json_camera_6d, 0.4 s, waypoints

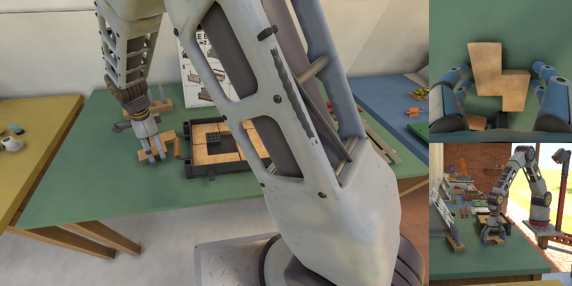R -222 13 628, 0 65 76, -44 -68 58, 113, tips 19 -65 147, 18 65 147, -18 65 147, -18 -65 147. Base. Camera 503, 0 -65 -76
{"arm": {"position": [-0.222, 0.013, 0.628], "rotation": [-0.898, 0.337, -0.282, -0.440, -0.682, 0.584], "gripper": 0.113, "thumb": [0.019, -0.065, 0.147], "index": [0.018, 0.065, 0.147], "middle": [-0.018, 0.065, 0.147], "ring": [-0.018, -0.065, 0.147]}, "base": [0.000, 0.000, 0.000]}

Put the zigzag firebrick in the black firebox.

{"arm": {"position": [-0.211, 0.008, 0.634], "rotation": [-0.904, 0.325, -0.277, -0.427, -0.682, 0.594], "gripper": 0.114, "thumb": [0.019, -0.065, 0.147], "index": [0.018, 0.065, 0.146], "middle": [-0.018, 0.065, 0.146], "ring": [-0.018, -0.065, 0.147]}, "base": [0.000, 0.000, 0.000]}
